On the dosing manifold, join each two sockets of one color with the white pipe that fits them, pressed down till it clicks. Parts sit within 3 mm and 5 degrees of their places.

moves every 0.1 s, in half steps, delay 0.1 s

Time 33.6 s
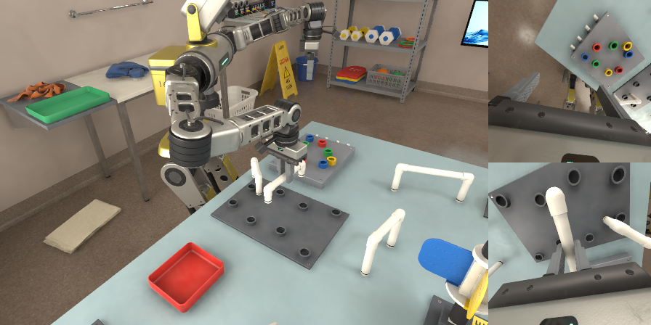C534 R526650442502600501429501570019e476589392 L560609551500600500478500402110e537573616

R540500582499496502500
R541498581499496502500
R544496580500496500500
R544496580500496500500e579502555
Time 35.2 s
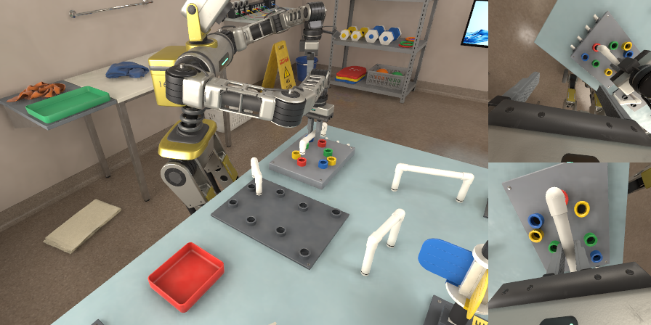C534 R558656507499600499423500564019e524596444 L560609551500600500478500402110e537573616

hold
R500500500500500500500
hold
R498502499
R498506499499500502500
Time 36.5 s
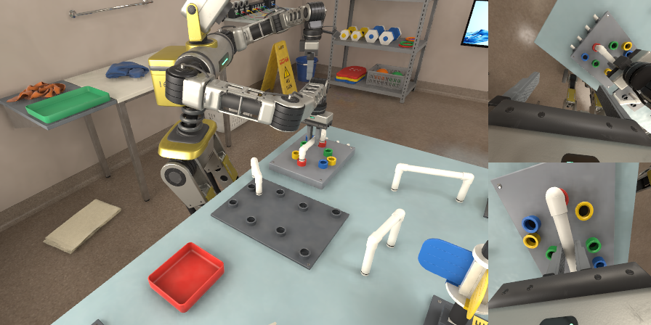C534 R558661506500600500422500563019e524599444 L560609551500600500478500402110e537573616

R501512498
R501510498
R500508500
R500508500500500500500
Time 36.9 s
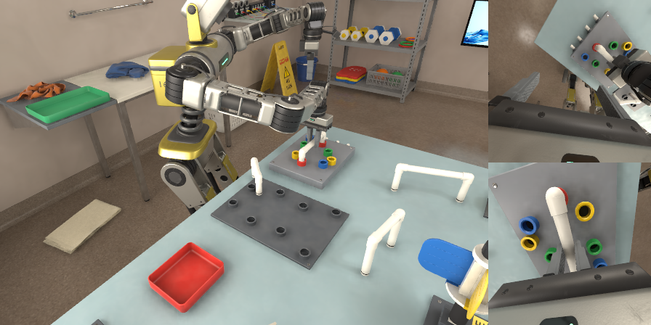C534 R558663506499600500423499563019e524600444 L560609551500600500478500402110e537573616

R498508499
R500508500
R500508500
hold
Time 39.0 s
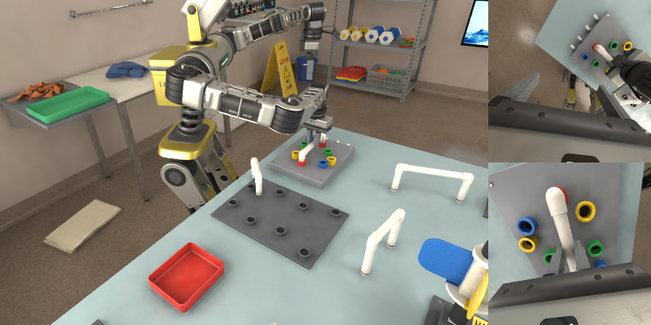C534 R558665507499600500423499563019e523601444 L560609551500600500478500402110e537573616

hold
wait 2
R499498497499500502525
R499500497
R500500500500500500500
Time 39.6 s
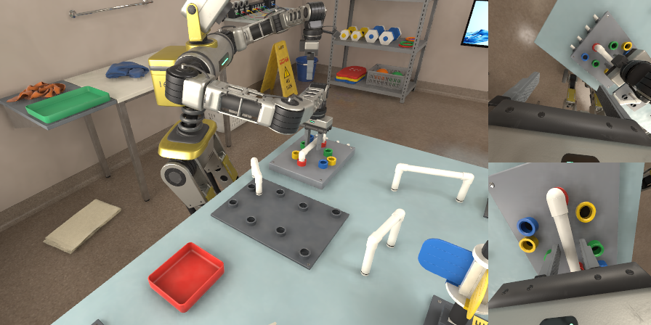C534 R558665506499600500423499563044e523601444 L560609550500600500478500402110e537573616

R500498500
R500484500
R499468502500502500500
R497450501
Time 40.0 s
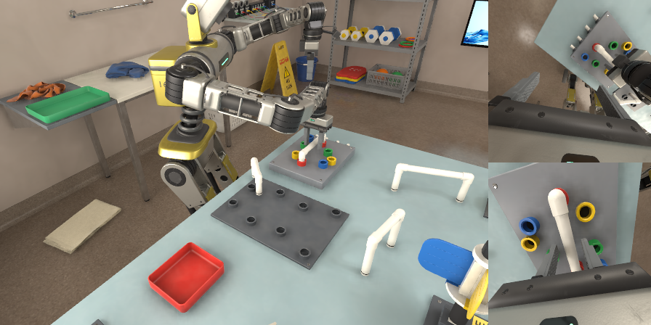C534 R558661506499600500423499564044e524599443 L560609550500600500478500402110e537573616

R494438494
R484432474500502500500
R473438452
R464454436500502500500
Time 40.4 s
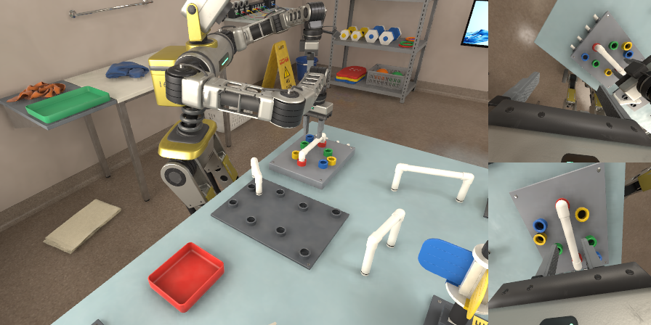C534 R555647501499600500424500565044e522592436 L560609551500600500478500402110e537573616

R460472427499504502500
R457482423
R455482422500502500500
R455482422500502500500
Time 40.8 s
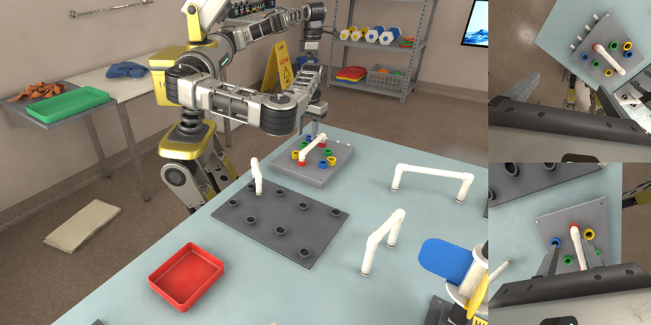C534 R545642484500600500425500566044e513589419 L560609551500600500478500402110e537573616

R457484423499502502500
R458484421499502502500
R458484421499504502500
R457482423
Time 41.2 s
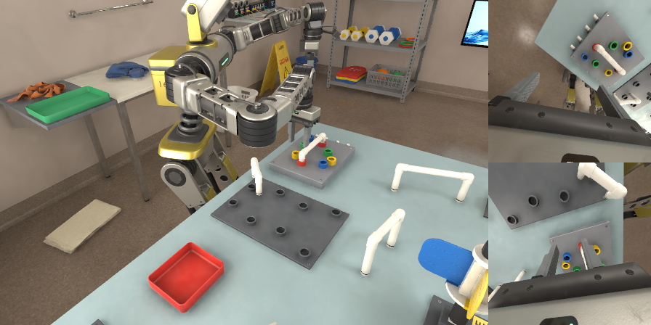C534 R536638466499600500427500568044e499587404 L560609551500600500478500402110e537573616

R455480427500502500500
R456482425500502500500
R457484423499502502500
R459484424499502502500
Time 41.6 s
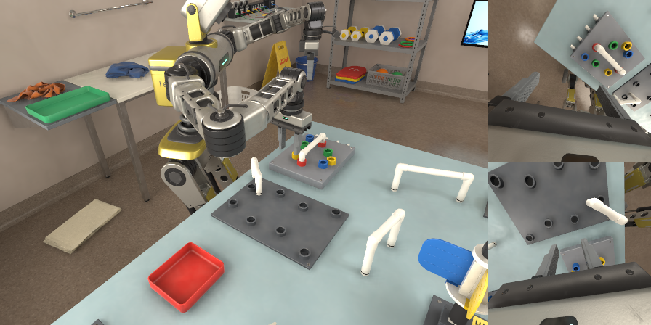C534 R526634449499600500428500569044e480585394 L560609550500600500478500402110e537573616

R459484424
R455482422500504500500
R452480420
R453480423499502502500
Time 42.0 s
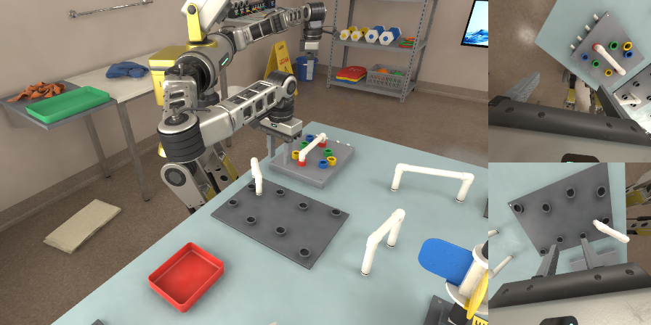C534 R516630432500600500429500571044e459583389 L560609550500600500478500402110e537573616

R457482423499502502500
R457482423
R459484424500504500500
R463486428
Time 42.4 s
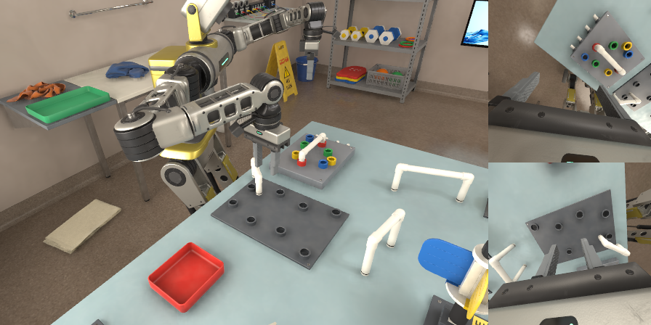C534 R506626415500600500431499572044e440582390 L560609551500600500478500402110e537573616

R469488438
R475490453497502501500
R481492467e479504505
R491496482
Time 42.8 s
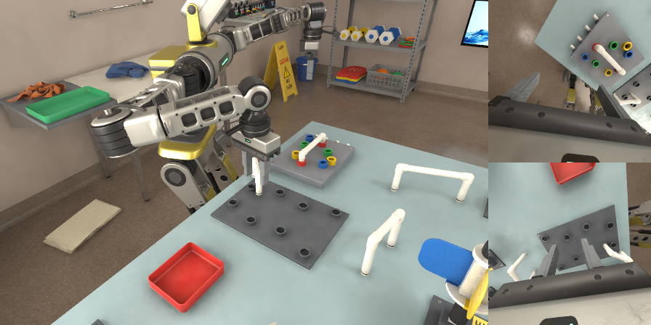C534 R501623404499600500432500573044e431581393 L560609551500600500478500402110e537573616

R498500495500500500500
R500500500
hold
L499500497
L492504489500506500500
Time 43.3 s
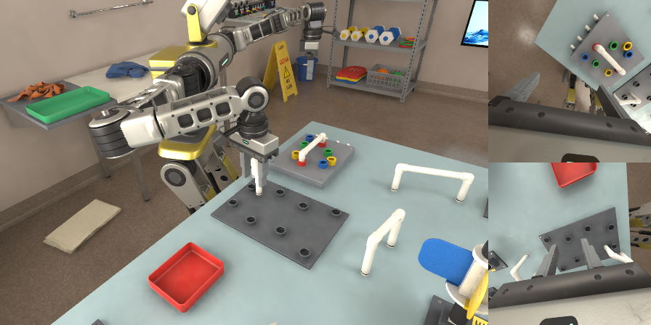C534 R500623403499600500432500573044e430581393 L560609550500600500478500402110e537573616

L484510475500510500500
L473514461500516500500
L465518450500522500493
L459522440500526500500
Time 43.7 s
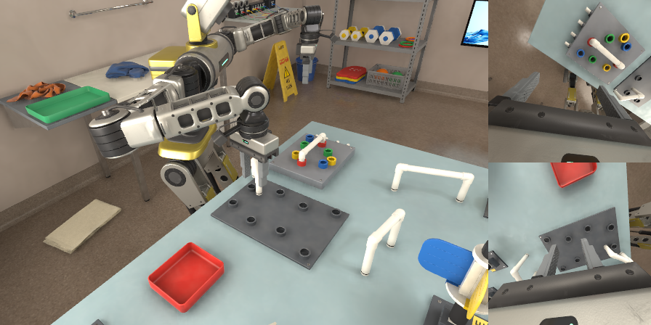C534 R500623403499600499432500573044e431581393 L554612542500600500467500406104e541574611

L453524435500528500492
L450524433500530500500
L451524431500530500494e528500438
L451524431499530502500e525498432
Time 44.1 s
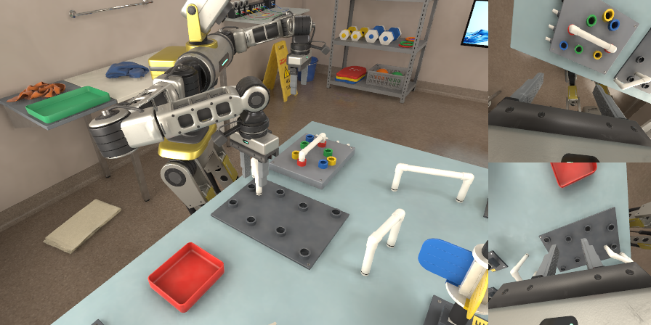C534 R500623403499600499432500573044e431581393 L544618527500600500446501416090e547574598

L451522431499530502493
L451522429500530500500
L453520430498530499493
L453522430498530499500
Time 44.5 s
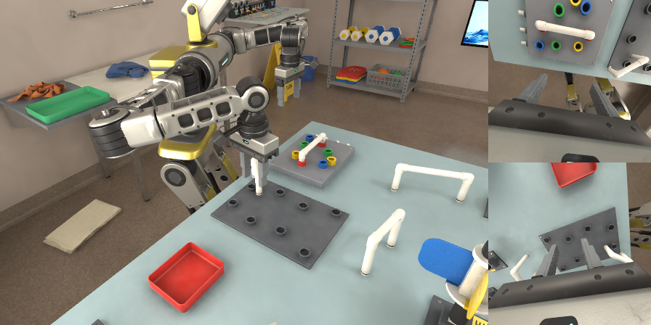C534 R500623403499600499432500573044e431581393 L533622512500600500428500430076e552575581

L452522427499530502493
L451524426499530502500
L449524430500530500494
L450526433500530500500
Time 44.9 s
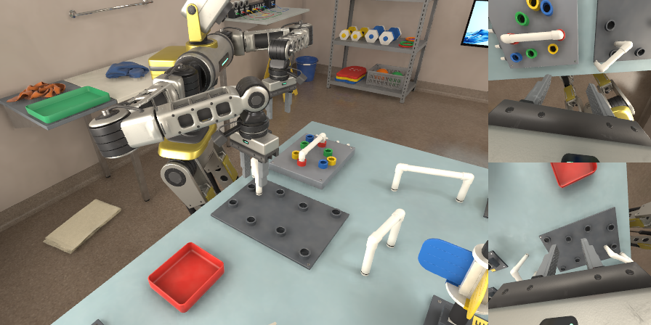C534 R500623403499600499432500573044e431581393 L522628496500600500414500449063e552578561

L452526432498530499494
L453526430498530499500
L454530433500530500500e474508425
L460542438499528502500
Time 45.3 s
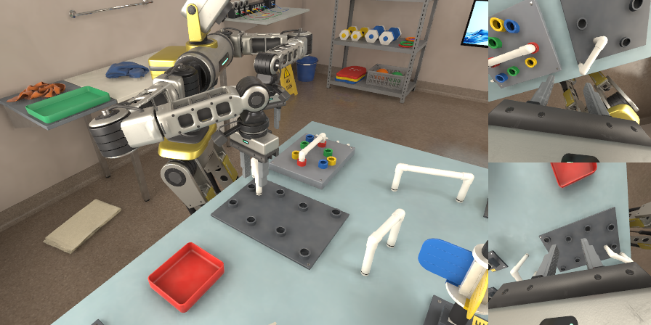C534 R500623403499600499432500573044e431581393 L511634480500600501405500470057e547580543

L465554446497528501500
L474560459498524499500
L480558474500518500500
L486548484500510500500
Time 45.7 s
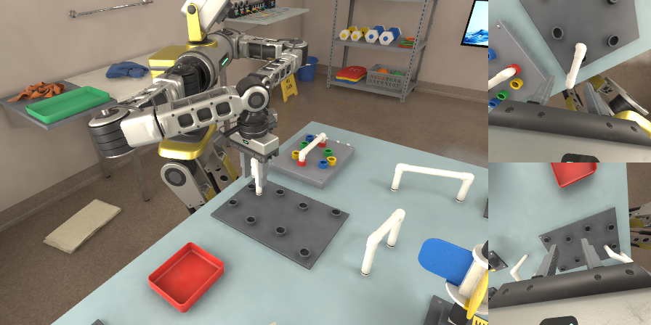C534 R500623403499600499432500573044e430581393 L505647471500600501401500488057e541587533

L492534489
L497516494
L499504497
hold
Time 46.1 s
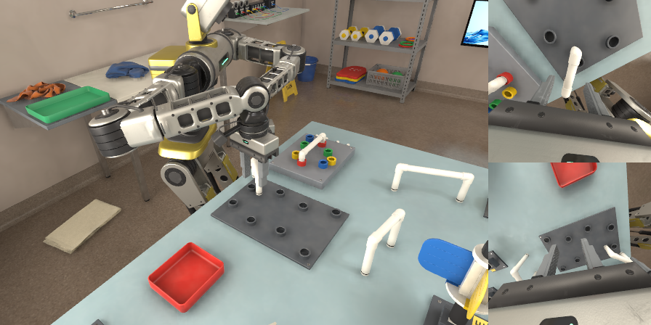C534 R500623403499600500432500573044e430581393 L504651469500600500401500490057e540589531

hold
L499506502
L499514502
L499520502
L499524502497500501489
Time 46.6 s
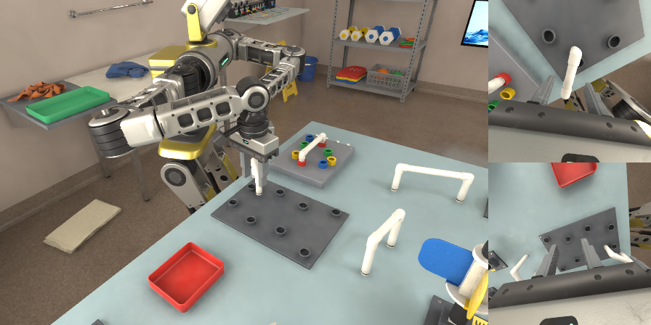C534 R500623403499600500432500573044e430581393 L504654470500600500401500489057e540591531

L499530502
L498534504500502500492
L497532501
L497526501500500500496
